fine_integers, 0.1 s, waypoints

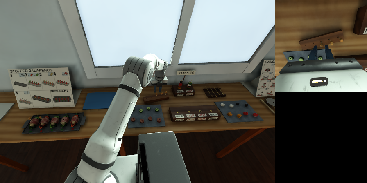R -304 -575 924, 0 0 -100, -100 3 0, 26. Base. Head -96 45. Camera -85 69 1573, -7 -70 -71, -99 10 0
-30355,-57457,92387,21827,-22548,-9,2561,0,0,0,-16733,7836

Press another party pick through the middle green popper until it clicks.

-30291,-57360,92363,21860,-22563,5,2560,78,-2,0,-16603,7843
